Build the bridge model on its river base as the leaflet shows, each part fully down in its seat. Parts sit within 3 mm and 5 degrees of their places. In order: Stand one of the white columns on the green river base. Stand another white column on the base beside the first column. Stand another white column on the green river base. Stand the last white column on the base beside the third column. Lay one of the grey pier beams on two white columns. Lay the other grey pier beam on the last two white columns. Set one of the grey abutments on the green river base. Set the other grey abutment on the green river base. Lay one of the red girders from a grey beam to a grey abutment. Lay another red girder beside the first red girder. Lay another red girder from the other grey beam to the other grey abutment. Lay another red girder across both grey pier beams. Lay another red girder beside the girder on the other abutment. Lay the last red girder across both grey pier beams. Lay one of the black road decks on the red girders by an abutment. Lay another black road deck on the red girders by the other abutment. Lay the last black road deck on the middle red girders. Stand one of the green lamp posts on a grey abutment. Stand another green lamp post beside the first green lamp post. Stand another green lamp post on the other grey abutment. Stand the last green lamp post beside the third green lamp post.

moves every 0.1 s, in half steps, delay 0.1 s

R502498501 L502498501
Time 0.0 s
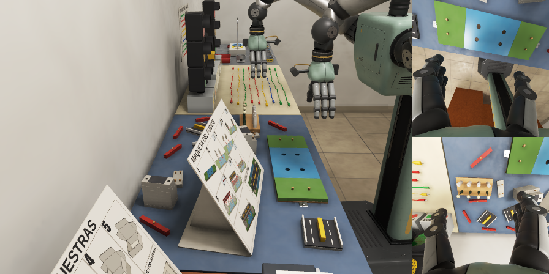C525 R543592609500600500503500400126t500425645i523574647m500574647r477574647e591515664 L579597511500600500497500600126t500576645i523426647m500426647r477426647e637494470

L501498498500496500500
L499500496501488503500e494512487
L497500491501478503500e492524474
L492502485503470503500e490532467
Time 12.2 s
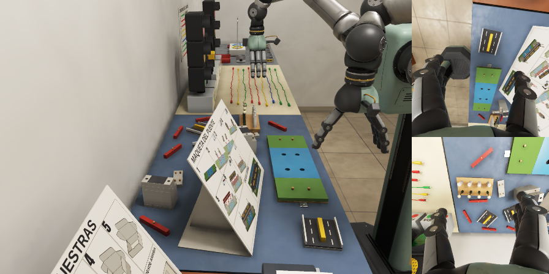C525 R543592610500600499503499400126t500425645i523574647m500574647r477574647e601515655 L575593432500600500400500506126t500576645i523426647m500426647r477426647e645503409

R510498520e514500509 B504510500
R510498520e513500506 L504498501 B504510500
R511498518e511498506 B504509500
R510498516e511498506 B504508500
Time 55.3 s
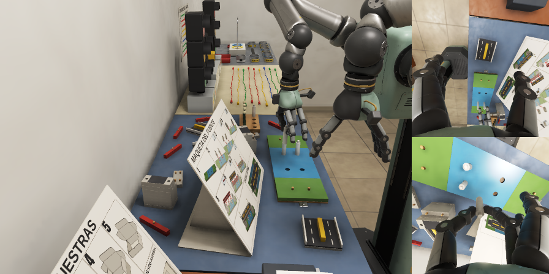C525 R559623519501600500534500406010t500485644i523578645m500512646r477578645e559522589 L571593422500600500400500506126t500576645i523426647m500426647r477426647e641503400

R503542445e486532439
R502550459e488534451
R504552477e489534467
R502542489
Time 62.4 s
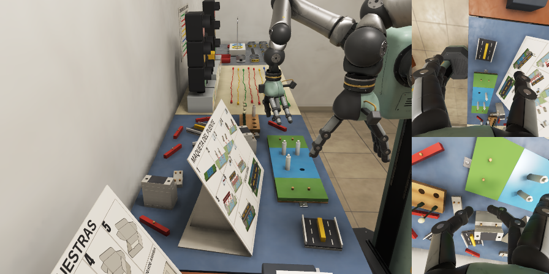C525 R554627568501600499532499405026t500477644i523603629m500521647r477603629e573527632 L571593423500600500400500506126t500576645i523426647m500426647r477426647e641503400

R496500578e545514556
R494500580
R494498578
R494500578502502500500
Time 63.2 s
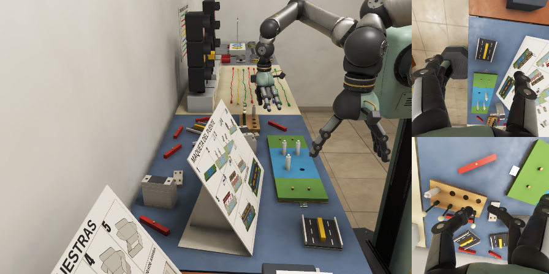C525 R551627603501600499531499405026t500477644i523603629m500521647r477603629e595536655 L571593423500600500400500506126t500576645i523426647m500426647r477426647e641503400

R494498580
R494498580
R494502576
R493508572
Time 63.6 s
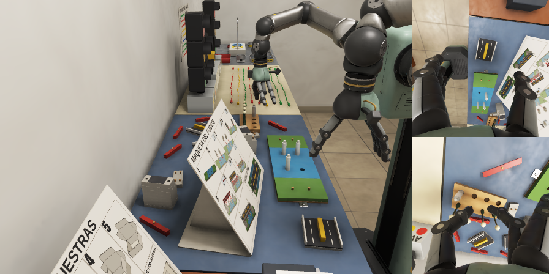C525 R549627621500600499530499405026t500477644i523603629m500521647r477603629e605541662 L571593423500600500400500506126t500576645i523426647m500426647r477426647e641503400

R489522560
R487544545e500510502
R490554528
R496554513
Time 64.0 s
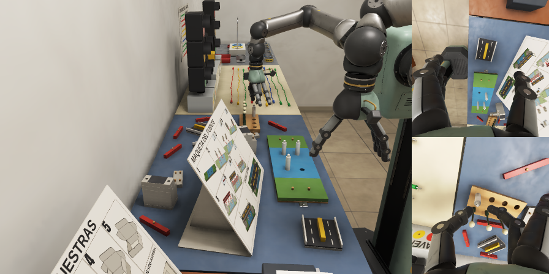C525 R546635633501600499530499405026t500477644i523603629m500521647r477603629e609546664 L571593423500600500400500506126t500576645i523426647m500426647r477426647e641503400

R502546502
R504530497
R502516498
hold
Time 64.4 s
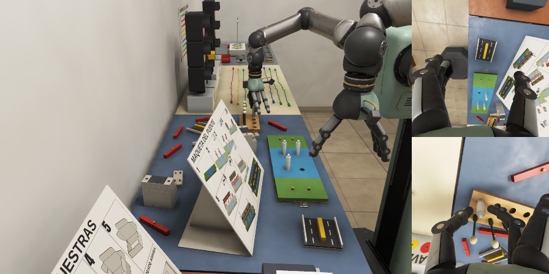C525 R546644634500600499530499405026t500477644i523603629m500521647r477603629e607548664 L571593423500600500400500506126t500576645i523426647m500426647r477426647e641503400

R502500500
hold
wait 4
R502498498
hold
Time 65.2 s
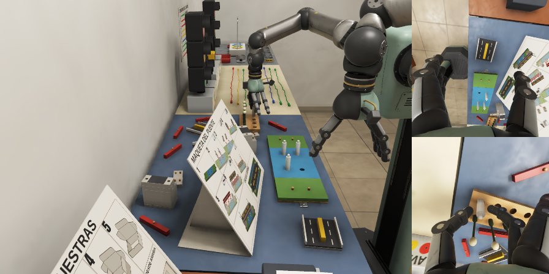C525 R546644633500600499530499405026t500477644i523603629m500521647r477603629e607548664 L571593423500600500400500506126t500576645i523426647m500426647r477426647e641503400

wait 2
R502498498t500502501m500496500
R499498496t500504501m500495500
Rm500495500
Rt500505500m500495500
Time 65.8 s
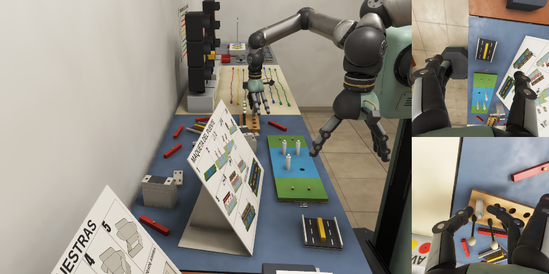C525 R545644633500600499530499405022t500478645i523603629m500519647r477603629e607548664 L571593423500600500400500506126t500576645i523426647m500426647r477426647e641503400

Rt500506500m500495500
Rt500506500m500495500
Rt500506500m500495500
Rt500504498m500494497
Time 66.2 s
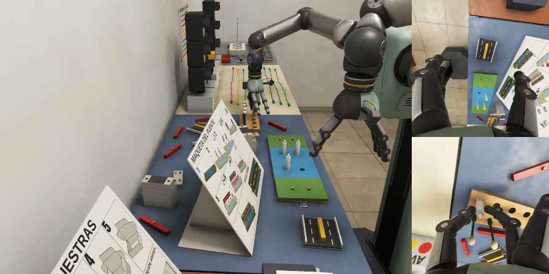C525 R545644633500600499530499405013t500483645i523603629m500514647r477603629e607548664 L571593423500600500400500506126t500576645i523426647m500426647r477426647e641503400

Rt500507496i500497503m500486493r500497503
Rt500512494i500493506m500479490r500493506
Ri500493506m500481491r500493506
Ri500493506m500481492r500493506
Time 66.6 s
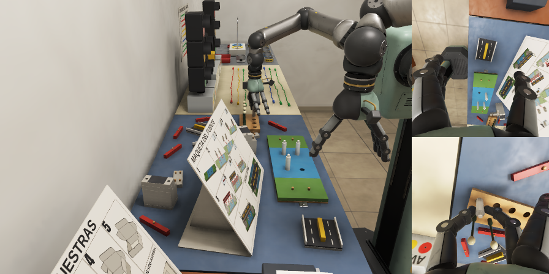C525 R545644633500600499530499405010t500485645i523600631m500513646r477600631e607548664 L571593423500600500400500506126t500576645i523426647m500426647r477426647e641503400

R502492500i500493505r500493505
R504484499t500512495i500494505r500494505
R504476499
R502470498i500496503r500496503
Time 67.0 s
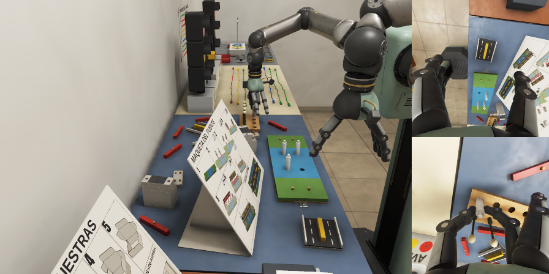C525 R546643633500600499530499405010t500485645i523592638m500512646r477592638e607548664 L571593423500600500400500506126t500576645i523426647m500426647r477426647e641503400

R500464498i500498501r500498501
R501460496
R509452482
R517444465
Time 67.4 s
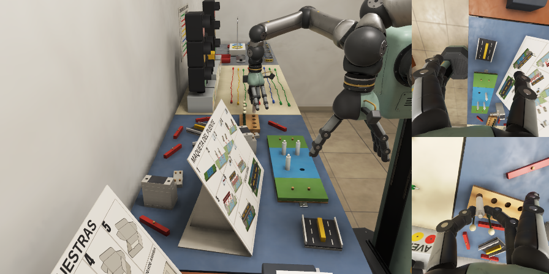C525 R545635632500600499530499405010t500485645i523587642m500512646r477587642e608547664 L571593423500600500400500506126t500576645i523426647m500426647r477426647e641503400

R521446452e493468491
R521452444e490458487
R522466436e483462484
R522482432500502498500
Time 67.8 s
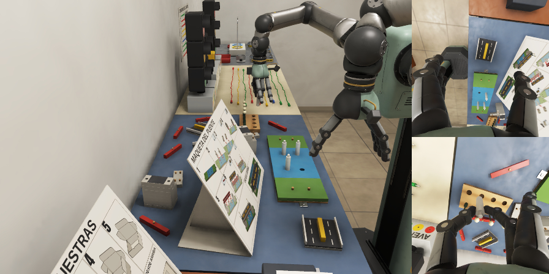C525 R549624623500600500530500405010t500485645i523585643m500512646r477585643e608541663 L571592423500600500400500506126t500576645i523426647m500426647r477426647e641503400

R519492426
R516498423
R516500421
R516500421e456468464
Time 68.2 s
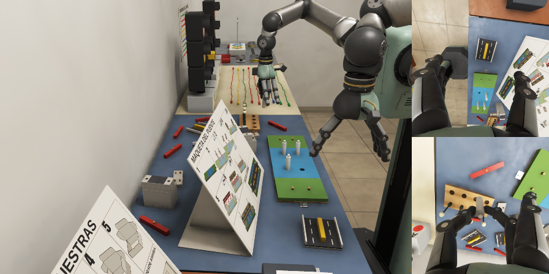C525 R553622607500600500529500404010t500485645i523585643m500512646r477585643e601535658 L571593423500600500400500506126t500576645i523426647m500426647r477426647e641503400

R518498422e455466461
R518498422e455472459
R516498424498502500500e452476455
R517498426e452478451
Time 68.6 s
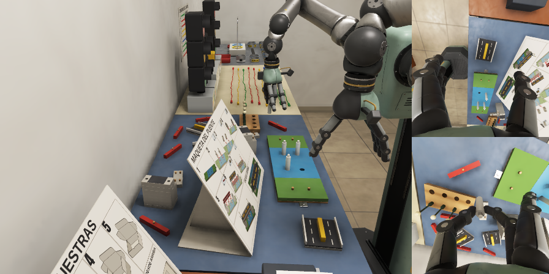C525 R557622589500600500529500404010t500485645i523585643m500512646r477585643e591528649 L571593423500600500400500506126t500576645i523426647m500426647r477426647e641503400

R516498424e453478447
R516498424e454480442
R516496424
R516498424
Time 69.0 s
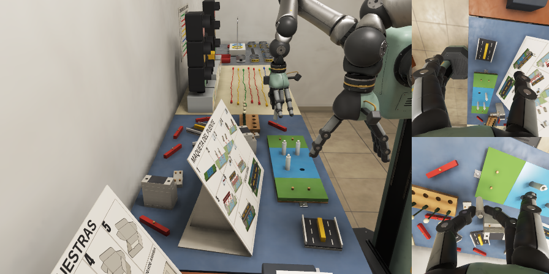C525 R560622572500600500529500404010t500485645i523585643m500512646r477585643e580522637 L571593423500600500400500506126t500576645i523426647m500426647r477426647e641503400

R516498424
R515498427500502500500
R517498426e466486426
R516498424e470488426
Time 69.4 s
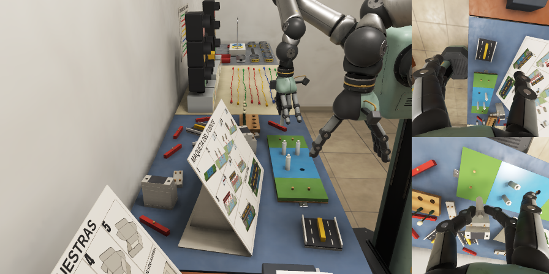C525 R563621556500600500528500404010t500485645i523585643m500512646r477585643e571519622 L571593423500600500400500506126t500576645i523426647m500426647r477426647e641503400

R516498424498500500500e472492425
R516500424e474496425
R516500424e478498425
R517500426e482500424
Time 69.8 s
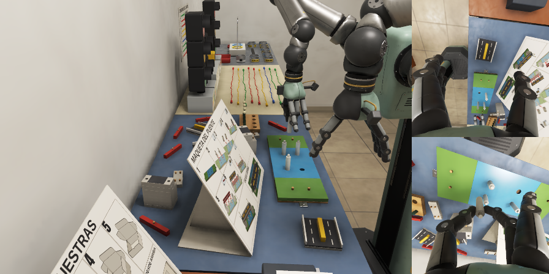C525 R567621538500600500528500404010t500485645i523585643m500512646r477585643e565517605 L571593422500600500400500506126t500576645i523426647m500426647r477426647e641503400

R516498424498502500500e486502423
R514500425e490504425
R511512431
R508526438
